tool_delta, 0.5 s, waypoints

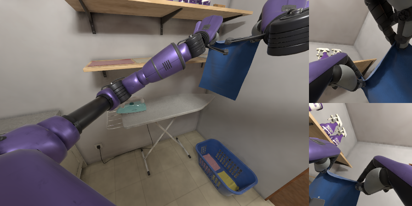R 509 -24 618, 44 43 79, 30 -90 33, 0, tips 25 70 219, 29 92 220, 11 79 110, -18 75 98, -39 73 89. L 405 -12 819, 54 36 76, -21 93 -30, 0, tips 25 -69 219, 29 -92 220, 11 -79 110, -18 -75 98, -39 -73 89. Camera 1452, 0 51 86, 100 1 0

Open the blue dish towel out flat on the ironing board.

R501477497503495502501t504534487i506468486m500500500r500500500l501500500 L505513519499505501500t504465487i506533486m500500500r500500500l501500500
